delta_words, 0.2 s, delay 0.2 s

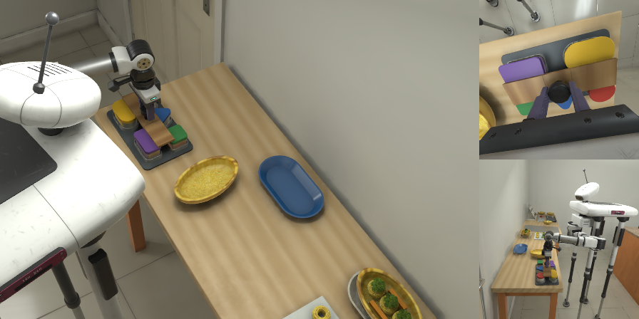R -214 1326 1196, 0 100 0, -55 0 84, 38. Base. Camera 1418, 4 79 61, 100 -5 0

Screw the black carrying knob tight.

R down 2 cw 2 close 8 B500500500
